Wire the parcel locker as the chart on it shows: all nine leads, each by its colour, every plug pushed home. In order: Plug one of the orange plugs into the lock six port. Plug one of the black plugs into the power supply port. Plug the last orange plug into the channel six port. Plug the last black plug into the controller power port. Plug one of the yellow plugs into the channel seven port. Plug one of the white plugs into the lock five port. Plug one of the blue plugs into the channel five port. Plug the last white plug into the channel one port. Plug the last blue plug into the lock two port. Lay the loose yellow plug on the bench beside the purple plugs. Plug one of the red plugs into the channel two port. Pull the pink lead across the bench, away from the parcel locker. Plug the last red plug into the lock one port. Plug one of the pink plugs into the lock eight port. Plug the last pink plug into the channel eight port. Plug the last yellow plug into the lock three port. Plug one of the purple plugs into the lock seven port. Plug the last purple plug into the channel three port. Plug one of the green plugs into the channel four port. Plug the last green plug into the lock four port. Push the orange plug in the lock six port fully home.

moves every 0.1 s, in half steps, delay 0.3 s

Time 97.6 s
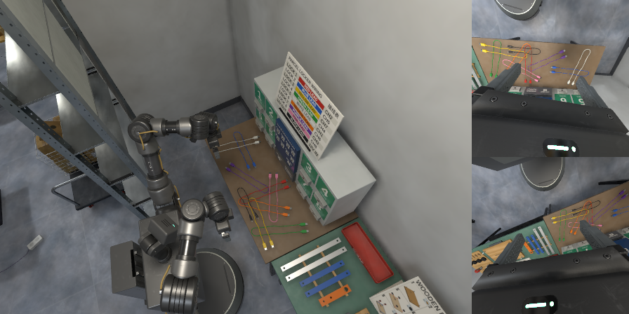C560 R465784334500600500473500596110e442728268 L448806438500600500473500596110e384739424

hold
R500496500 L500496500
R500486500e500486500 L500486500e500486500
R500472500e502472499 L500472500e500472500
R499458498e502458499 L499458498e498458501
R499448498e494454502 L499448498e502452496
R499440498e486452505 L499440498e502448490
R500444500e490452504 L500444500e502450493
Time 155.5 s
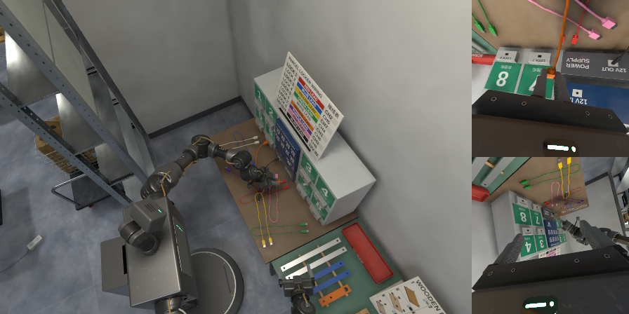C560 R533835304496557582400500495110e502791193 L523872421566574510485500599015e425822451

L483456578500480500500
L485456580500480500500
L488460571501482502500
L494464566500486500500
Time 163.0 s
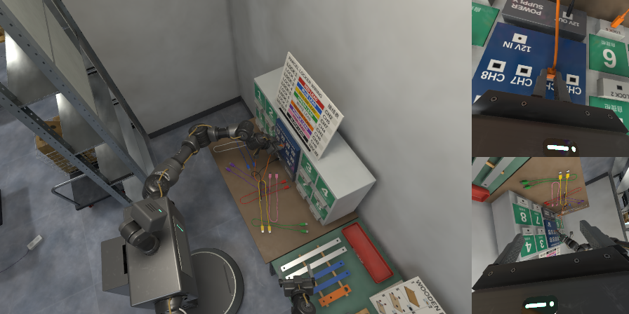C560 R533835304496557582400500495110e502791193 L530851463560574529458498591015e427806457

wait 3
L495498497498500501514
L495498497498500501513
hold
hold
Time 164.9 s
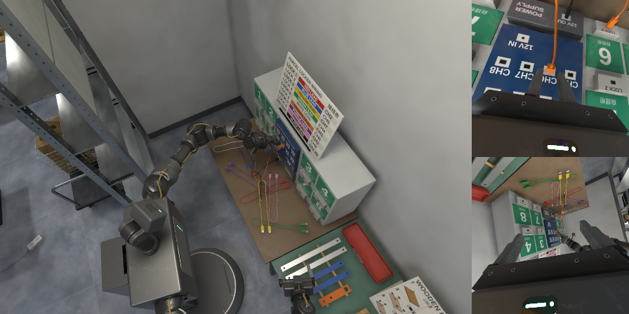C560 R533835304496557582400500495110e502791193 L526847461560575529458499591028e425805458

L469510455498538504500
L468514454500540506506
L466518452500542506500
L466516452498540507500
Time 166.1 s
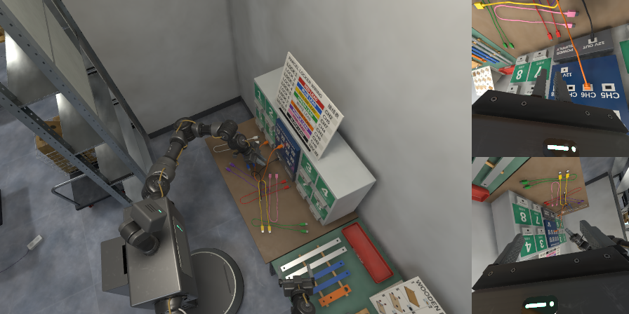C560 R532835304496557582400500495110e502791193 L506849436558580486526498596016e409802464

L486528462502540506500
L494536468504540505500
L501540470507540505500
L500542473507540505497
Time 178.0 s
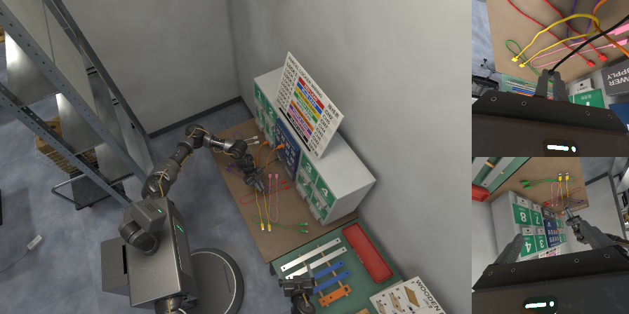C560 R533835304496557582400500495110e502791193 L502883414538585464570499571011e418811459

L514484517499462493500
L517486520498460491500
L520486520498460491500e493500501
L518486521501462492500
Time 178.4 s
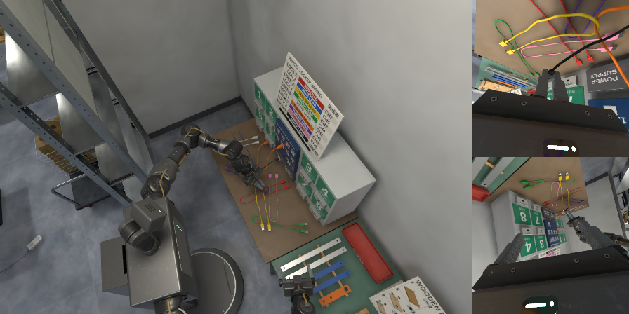C560 R532835304496557582400500495110e502791193 L503880415549582470553500585011e413811460

L517484520501462492500
L516486521501462492500
L516486521498460491500
L514486522498460491500
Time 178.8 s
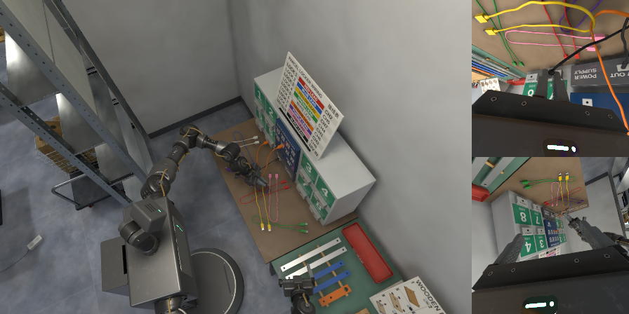C560 R532835304496557582400500495110e502791193 L507877420560579486525498597011e412812461

L516484521498462491500
L517484522501462492500
L517486522501462492500
L522490526500464494500
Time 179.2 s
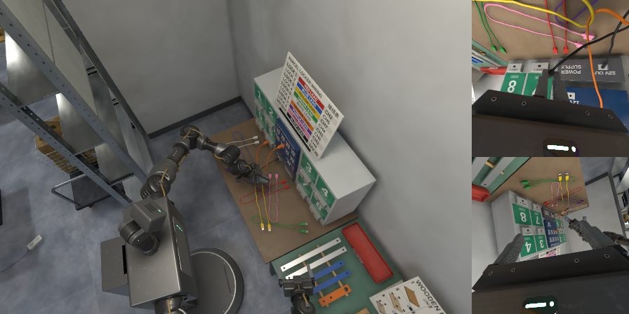C560 R532835304496557582400500495110e502791193 L510874424566575502499499600011e412813460

L529492530500470494500
L542494535500478497500
L549494537500484497500e538498488
L550496536500488500500
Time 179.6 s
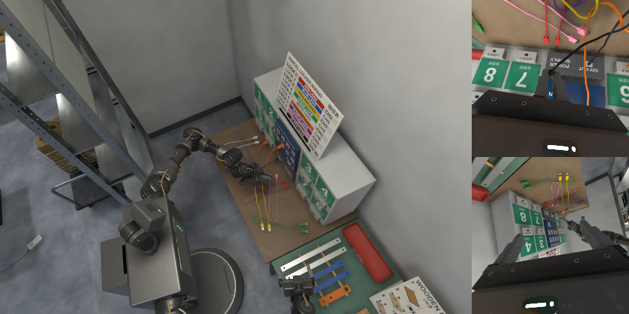C560 R532835304496557582400500495110e502791193 L513871428567572518475500597011e416816458

L545496533502492499500
L535496525500494500500
L527496519
L519498513500496500500
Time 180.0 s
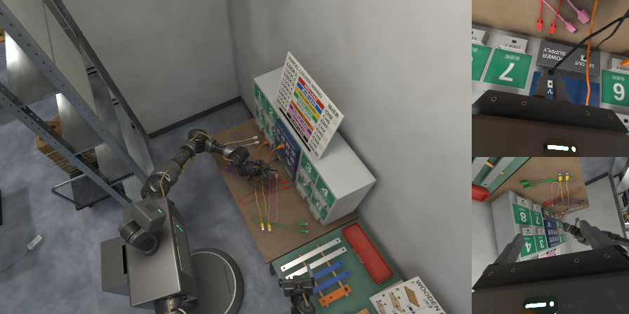C560 R532835304496557582400500495110e502791193 L522870435566571526463500593011e423816455

L511500509
hold
L503498500
hold
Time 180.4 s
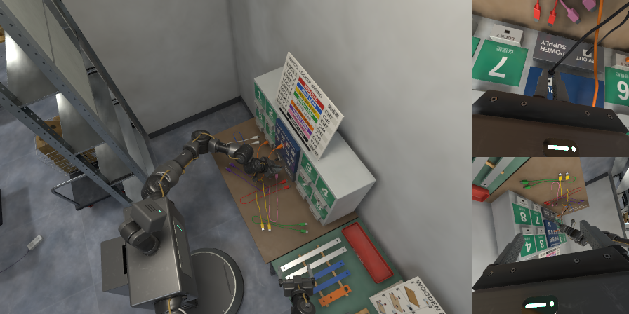C560 R533835304496557582400500495110e502791193 L528870439565571528460500592011e427816454

L500498500
hold
hold
hold
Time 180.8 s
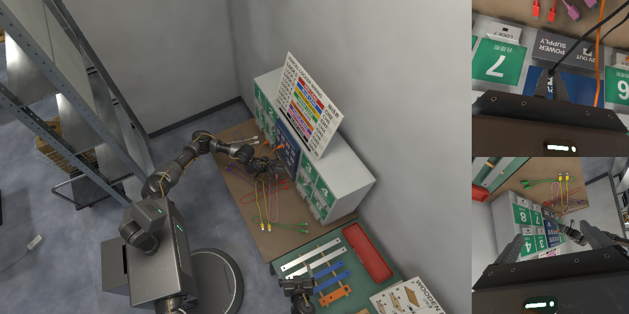C560 R532835304496557582400500495110e502791193 L529870440565570529459500591011e428816453

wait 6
L504498502
L508498506
L515496511500498500500
L519496513
L522496513
L519498513
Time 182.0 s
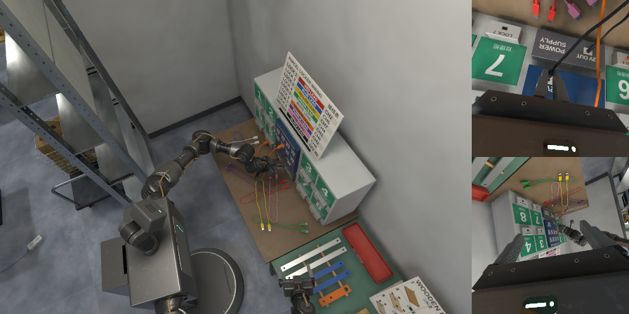C560 R532835304496557582400500495110e502791193 L529870440565571529459500591011e428816453

L514500509
L508500506
hold
hold
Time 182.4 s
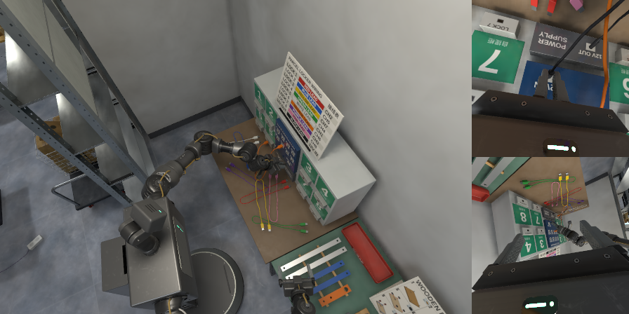C560 R533835304496557582400500495110e502791193 L534869443564571530458500591011e430816452

hold
hold
hold
hold
L500498500
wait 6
L502502499
hold
L504502499
L505500503
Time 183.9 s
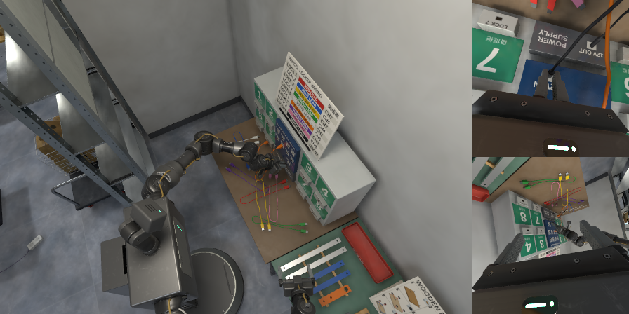C560 R533835304496557582400500495110e502791193 L534869444564571530458500591011e431816452

L508498503
L508498503
L507498502500498500500
L508498503
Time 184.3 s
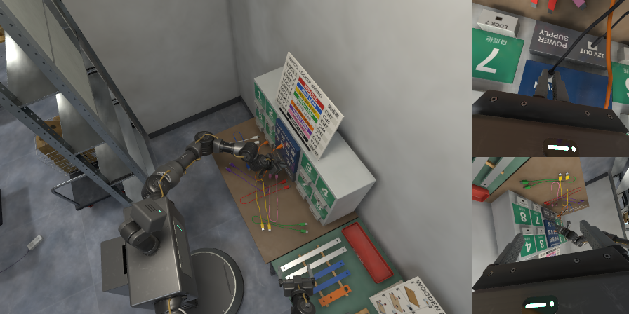C560 R533835304496557582400500495110e502791193 L535870444564571530458500591011e432816451

L510498505
L511500504
L512500505
L512500505
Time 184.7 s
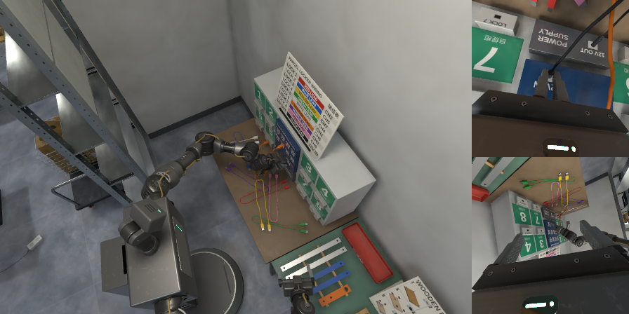C560 R532835304496557582400500495110e502791193 L536870444564571530458500591011e433816451

L514500507
L517500507
L518500508
L515500508
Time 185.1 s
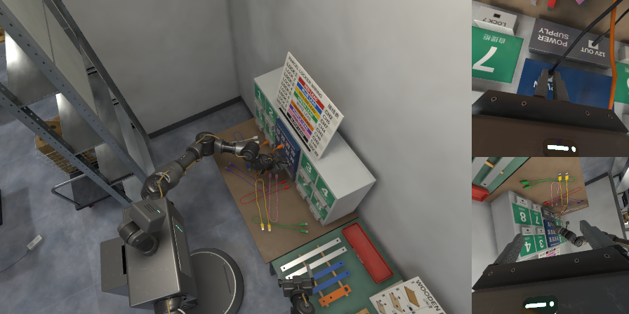C560 R532834304496557582400500495110e502791193 L536870445563571530458500591011e433816450

L514500507
L514500507500500497500
hold
hold
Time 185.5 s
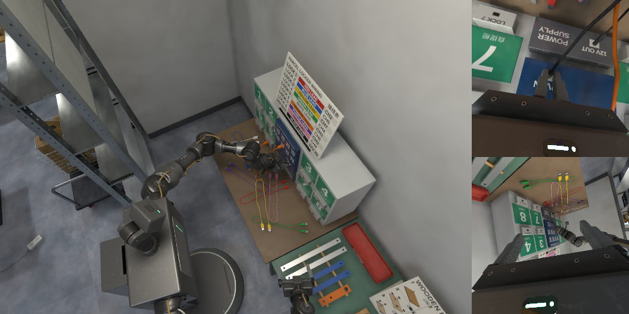C560 R532834303496557582400500495110e502791193 L537870445563572530458499591011e434816450

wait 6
L511500504
L508500503
L504500502
L500500500
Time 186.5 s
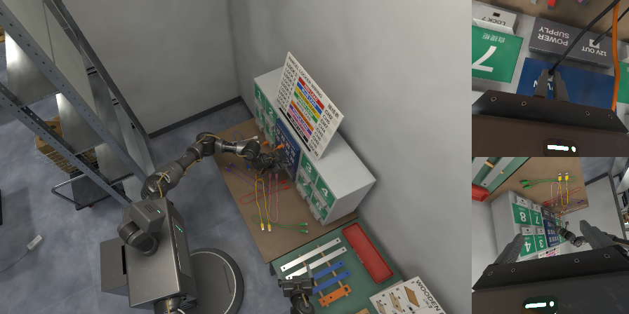C560 R532834303496557582400500495110e502791193 L537870445563572529458500591011e434816450

L496500498
L495500497
hold
hold
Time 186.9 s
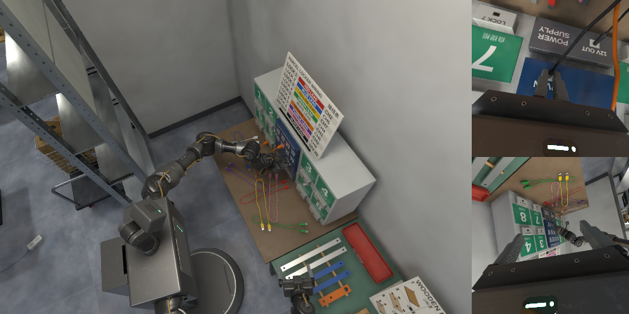C560 R532835304496557582400500495110e502791193 L537870445564571530458500591011e434816450

hold
hold
hold
hold
hold
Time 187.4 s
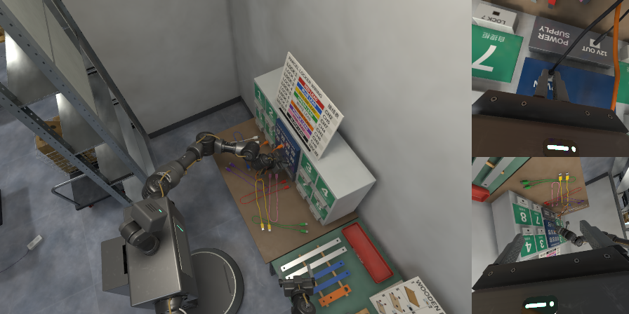C560 R533835304496557582400500495110e502791193 L537870445564570530458500591011e433816451

L495498497500500500515
Le500492503
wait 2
L497502500
hold
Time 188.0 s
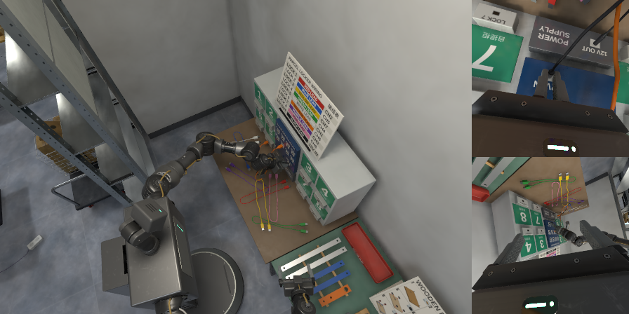C560 R533835304496557582400500495110e502791193 L537870445564570530458500591011e433816451

hold
hold
hold
L497492497
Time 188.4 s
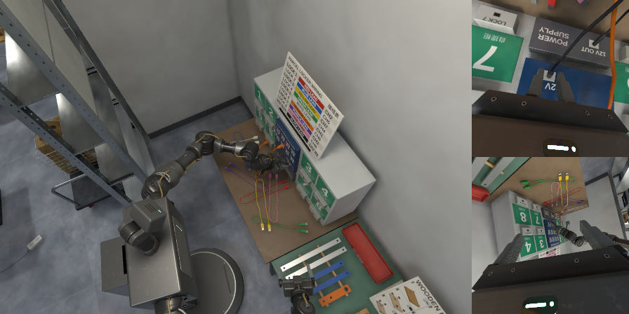C560 R532835304496557582400500495110e502791193 L537870445564570530458500591026e433815451

L493484495
L488472495
L481464490
L474460483498504501500
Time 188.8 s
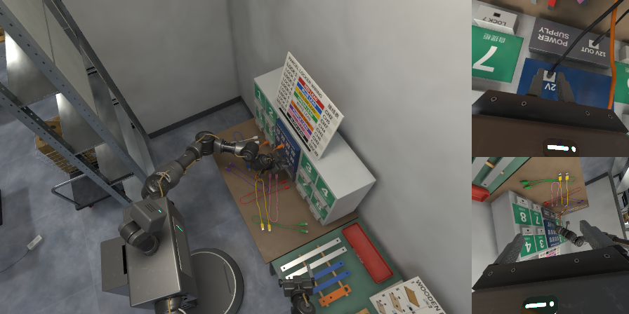C560 R532835304496557582400500495110e502791193 L536869445564570530458500591026e433815451

L471464473500510503500
L469482458500520503500
L470504444500530503500
L469522434500538503500
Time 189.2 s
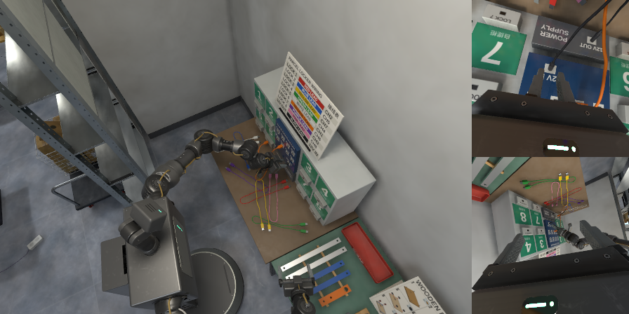C560 R533835304496557582400500495110e502791193 L533863442564571529458500591026e431813453

L470526433500540503500
L469528428498540504500
L468530427498540504503
L470530426498540504500e483506505
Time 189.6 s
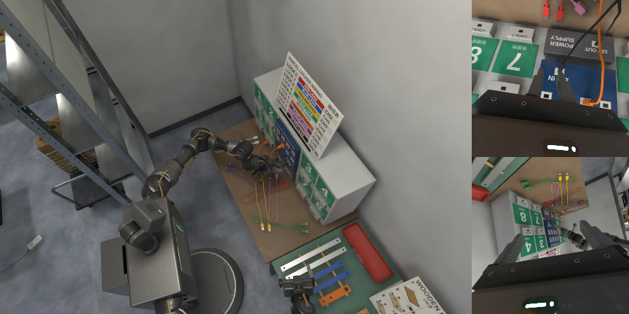C560 R533835304496557582400500495110e502791193 L527862433567572518475499597026e426813455

L472530429500540503500
L477526435500540503496
L483526441498542501500
L489524448498542501500
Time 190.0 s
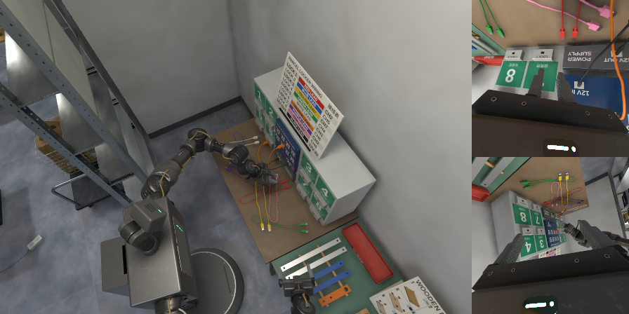C560 R532835304496557582400500495110e502791193 L521868419568574499501500600029e422815456

L493526453500540500500
L496522453500540500500
L495522454500540500500
L495520454500540500500
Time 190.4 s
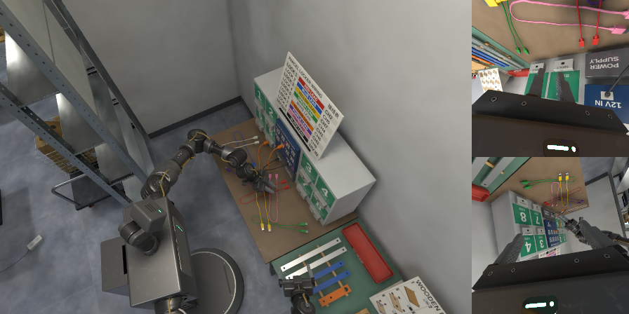C560 R532835304496557582400500495110e502791193 L518873407564574481528500596025e421817456

L495524454500540500500
L493524453498540501500
L493524453498540501500
L493522453500540500500
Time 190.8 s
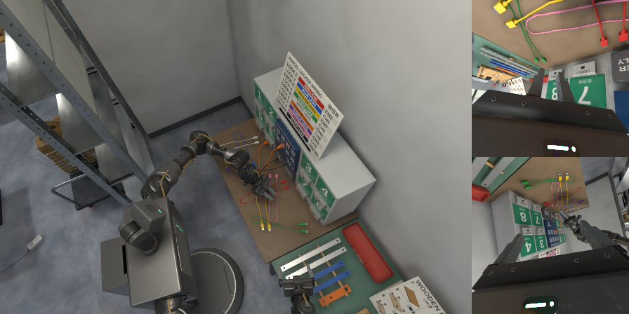C560 R533835304496557582400500495110e502791193 L517878398557574465553499585025e424818454

L492524454500540500500
L492524454500540500500
L494522457500538500500
L492524457500540500500e547494475
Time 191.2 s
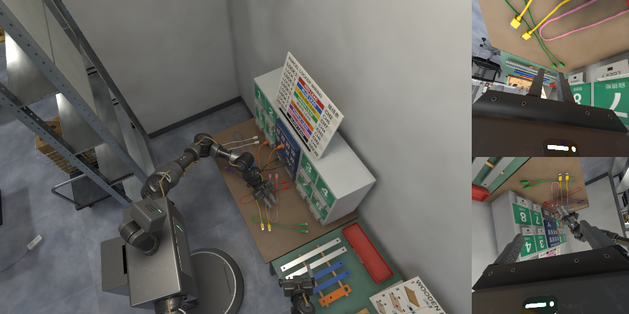C560 R532835304496557582400500495110e502791193 L516882390547574452571500570025e429820450

L493522458500540500500
L491524460500538500500
L493526461500536500500
L491536468500534500500
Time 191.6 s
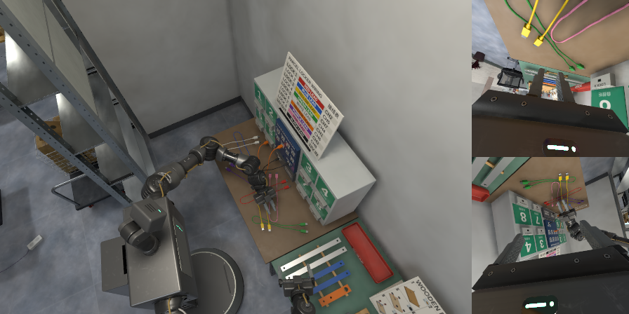C560 R532835304496557582400500495110e502791193 L514887381531574440589500546025e437821446

L489542475500530500500
L486548483501524502500
L489548488501520502500
L492542491500516500500
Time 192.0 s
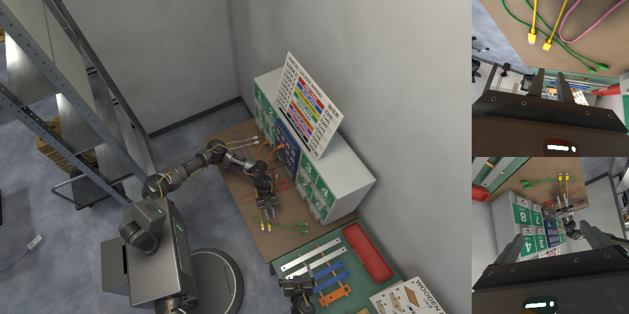C560 R532835304496557582400500495110e502791193 L513892373515574435597500523025e447820439

L492532494500512500500
L493520495502508499500
L496512495
hold
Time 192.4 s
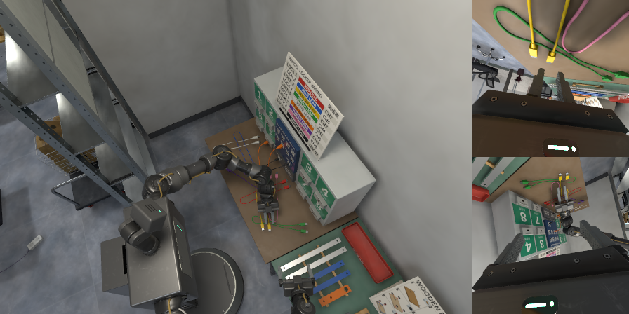C560 R533835304496557582400500495110e502791193 L511901370505574433600500508025e453822432

L498504501
hold
hold
hold
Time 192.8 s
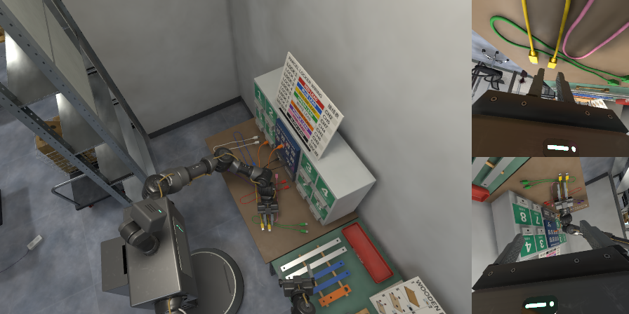C560 R533835304496557582400500495110e502791193 L510904370503574433600500504025e454823430

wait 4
L499504498
L500510497
L499518493
L499522490498498501500
L498522491
L500520494
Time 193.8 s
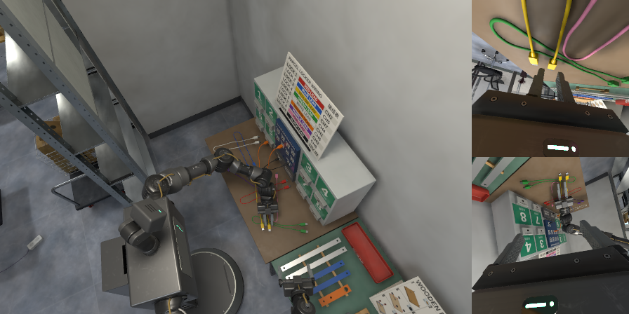C560 R533835304496557582400500495110e502791193 L510905370503574433600500505025e454824430

L500514497
L502508499
hold
hold
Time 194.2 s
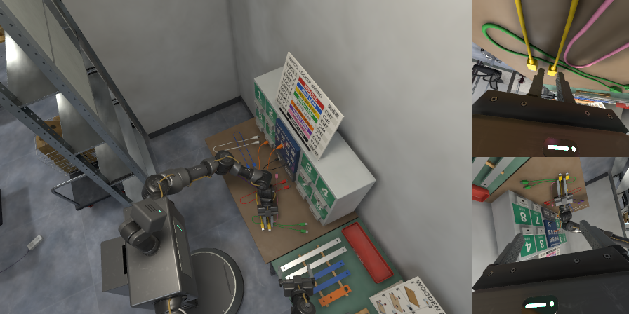C560 R533835304496557582400500495110e502791193 L510910368503574433600500505025e454826427

L500500500
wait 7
L499500498500500500475
hold
hold
hold
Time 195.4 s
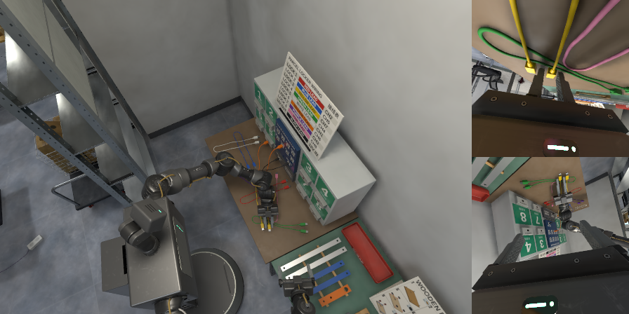C560 R533835304496557582400500495110e502791193 L510911368503574433600500505025e454827426

hold
hold
hold
hold
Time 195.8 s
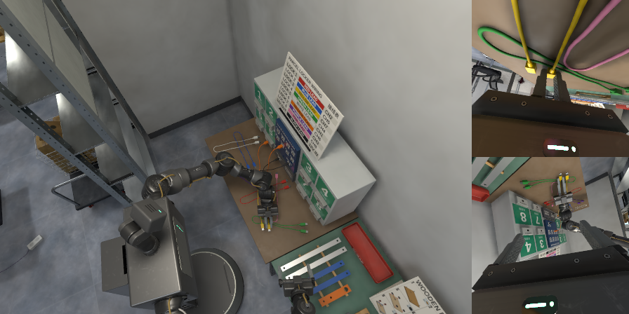C560 R533835304496557582400500495110e502791193 L510911368503574433600500505015e454827426

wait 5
L500492500
L500482500
L500466500
L500456503500498500500
L499444508500494500500
L501440513500490500500
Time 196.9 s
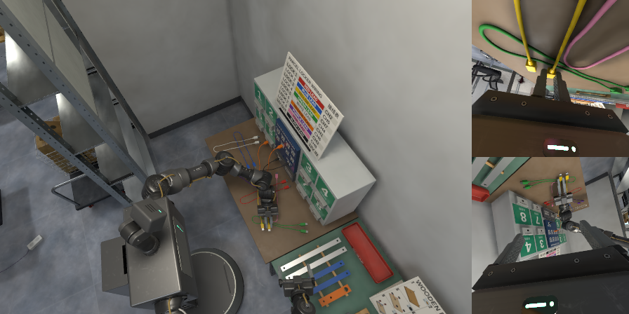C560 R533835304496557582400500495110e502791193 L510910368503574433600500505015e454826427

L501444526500480500500
L502452536500468500500
L503458543500460500500
L501460544499460498500
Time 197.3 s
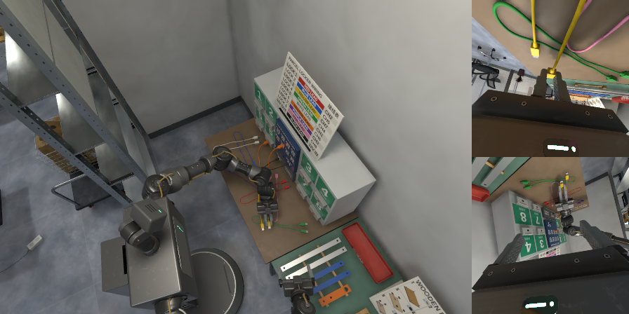C560 R533835304496557582400500495110e502791193 L510901369505574433600500508015e451823433

L503458546499460498500
L500460545500460500500
L501460544498458501500e448486538
L503462546498458501500
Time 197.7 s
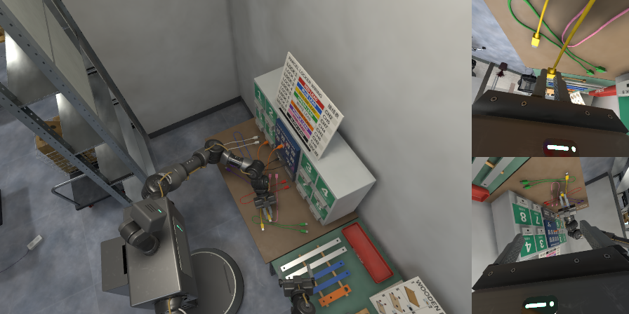C560 R532835304496557582400500495110e502791193 L510891376521575437595500532015e440822443

L502462548500460500500
L501460550502460499500
L499460551499460498500
L499460551499458498500
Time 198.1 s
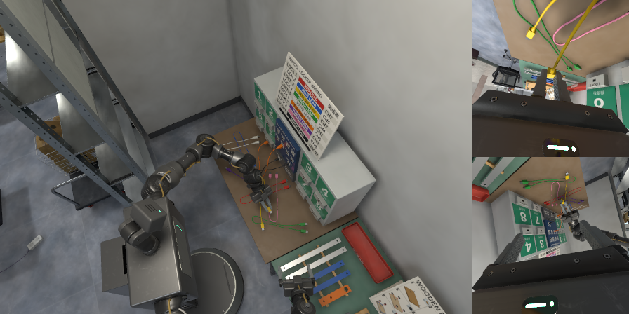C560 R533835304496557582400500495110e502791193 L511883385538574445582501557015e430819450

L499464551500460500500
L502464551500460500500
L505468551500460500500
L508468552500458500500
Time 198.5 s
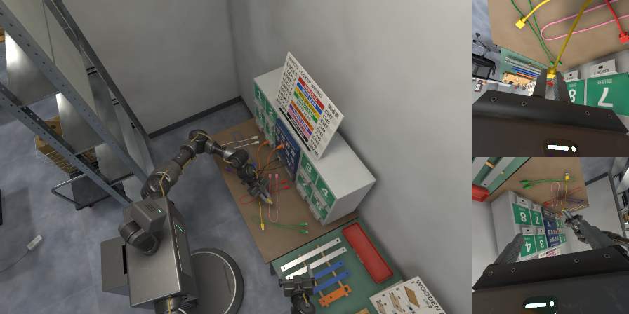C560 R532835304496557582400500495110e502791193 L511876395552574457564500577015e421816456

L509470556500458500500
L509472556500460500500
L509472559501460502500
L509472556501458502500
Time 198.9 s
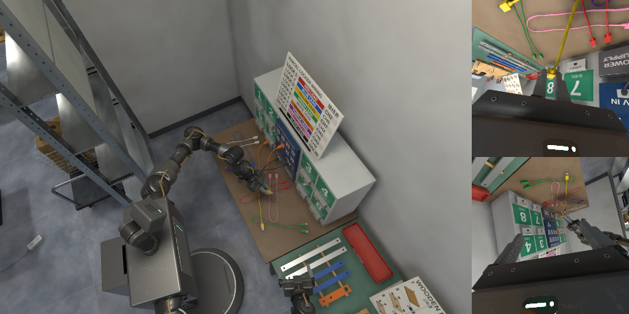C560 R532835304496557582400500495110e502791193 L511869405561574473540500591015e417813458

L510470557502458499500
L512472556502460499500e515478502
L510470557500458500500
L509468556500458500500
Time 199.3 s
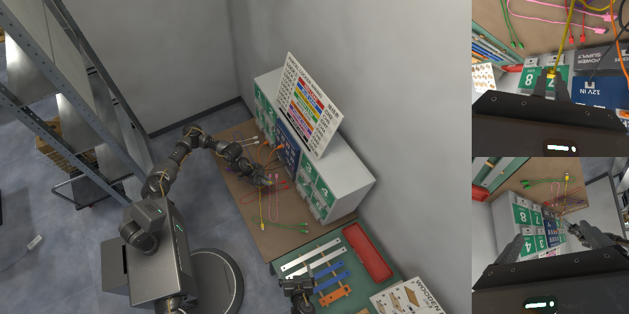C560 R532835304496557582400500495110e502791193 L513863416566574490514500599015e416811460

L508470554500460500500
L508472554501462502500
L515478551501468502500
L524484548500476500500
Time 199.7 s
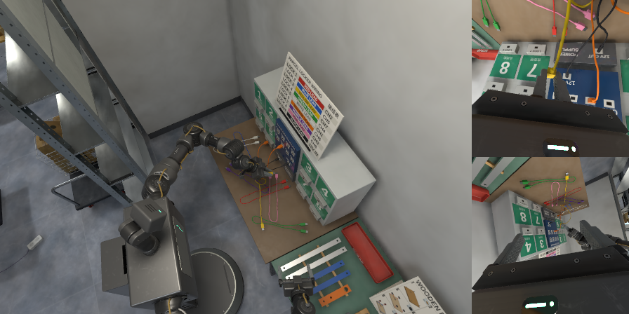C560 R532835304496557582400500495110e502791193 L515858427567574509486501599015e420807460

L531488545502482499500
L533488540500488497500
L529490533500490497500
L524492527
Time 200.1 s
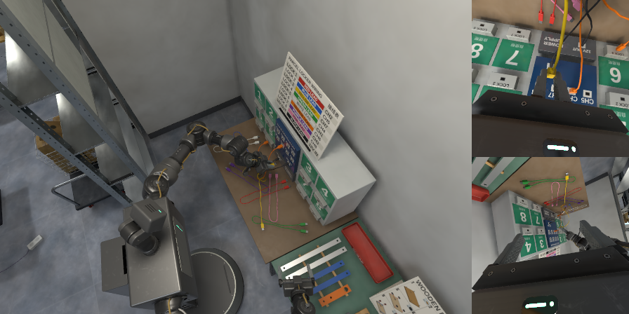C560 R532835304496557582400500495110e502791193 L518853437563574523465500594015e425804459

L516494518502496499500
L511496512
L504498505502498499500
L501500502
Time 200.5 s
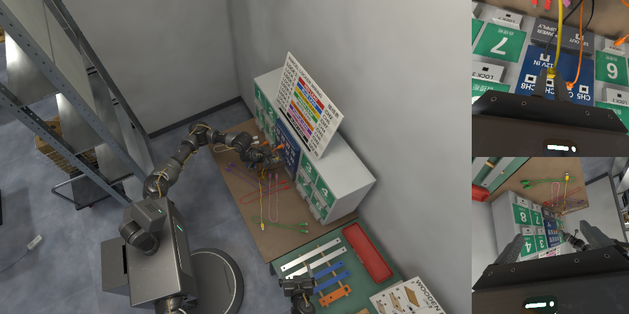C560 R533835304496557582400500495110e502791193 L524852444562573527459501591015e428804458

hold
hold
hold
hold
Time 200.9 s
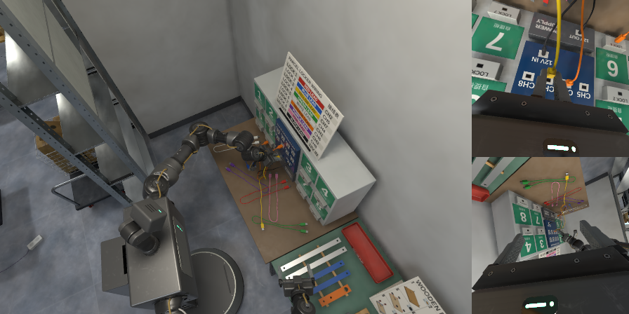C560 R533835304496557582400500495110e502791193 L525851446562573529458500591015e428804457

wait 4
L503498503
L507498505
L512498508
L518500511500498500500
L520500514
L520500514
